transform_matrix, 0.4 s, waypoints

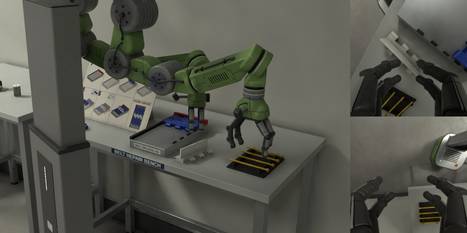R 225 -592 229, 0 0 -100, -29 96 0, 87, tips 18 -59 147, 18 44 146, -18 38 146, -18 -37 147. L 365 -166 115, 0 0 -100, 57 82 0, 30, tips 18 23 146, 18 -23 146, -18 -23 146, -18 23 147. Base. Camera -699 -1493 795, 55 76 -35, 81 -58 1
right matrix: -0.958 -0.288 -0.003 0.225 -0.288 0.958 0.002 -0.592 0.002 0.003 -1.000 0.229; gripper: 0.087; thumb: 0.018 -0.059 0.147; index: 0.018 0.044 0.146; middle: -0.018 0.038 0.146; ring: -0.018 -0.037 0.147
left matrix: -0.820 0.572 0.003 0.365 0.572 0.820 0.002 -0.166 -0.001 0.003 -1.000 0.115; gripper: 0.030; thumb: 0.018 0.023 0.146; index: 0.018 -0.023 0.146; middle: -0.018 -0.023 0.146; ring: -0.018 0.023 0.147
base: 0.000 0.000 0.000

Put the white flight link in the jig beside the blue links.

right matrix: -0.958 -0.288 -0.002 0.225 -0.288 0.958 0.003 -0.592 0.001 0.004 -1.000 0.229
left matrix: -0.992 0.125 0.001 0.355 0.125 0.992 0.003 -0.176 -0.001 0.003 -1.000 0.105; gripper: 0.029; middle: -0.018 -0.023 0.147
